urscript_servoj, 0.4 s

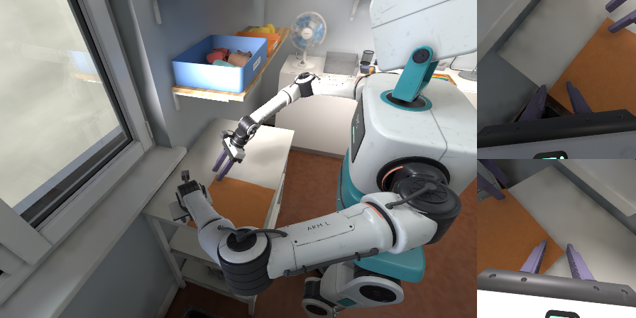R joints 75 32 -98 84 -115 40 22, 604 -73 816, 43 36 -83, 64 -77 0, 50. L joints 83 35 -107 77 -90 45 -3, 606 159 816, 29 -28 -91, -70 -71 0, 49. Torso joints 376. Base. Camera 254 578 1545, 27 -70 -66, -94 -34 -2
servoj([1.3016, 0.5545, -1.7165, 1.4647, -2.0043, 0.7011, 0.3909]) # right
rq_move(155) # right
servoj([1.4496, 0.6176, -1.8612, 1.3375, -1.5673, 0.7823, -0.0483]) # left
rq_move(157) # left
set_torso([0.376])
set_base([0.000, 0.000, 0.0000])

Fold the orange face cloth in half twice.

servoj([1.2786, 0.5444, -1.7218, 1.4598, -2.0312, 0.6855, 0.4022]) # right
servoj([1.4263, 0.6085, -1.8684, 1.3295, -1.5839, 0.7589, -0.0395]) # left
set_base([0.000, 0.000, 0.0004])
